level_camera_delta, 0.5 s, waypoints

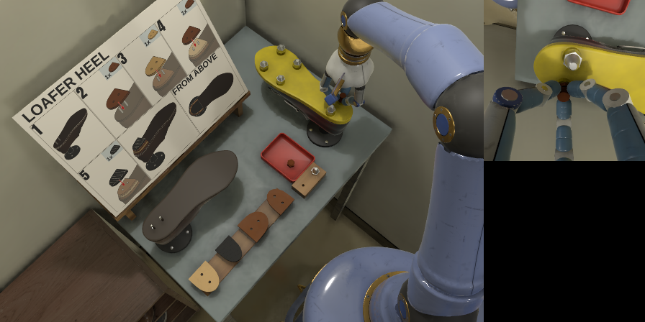R 174 848 517, 1 100 0, -51 0 86, 10, tips 0 -13 146, 11 6 146, -12 6 146. Base. Camera 1008, -5 92 40, 100 5 0

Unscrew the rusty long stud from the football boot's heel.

R500500500499456500490t500508497i491495495m509495496 B500500500
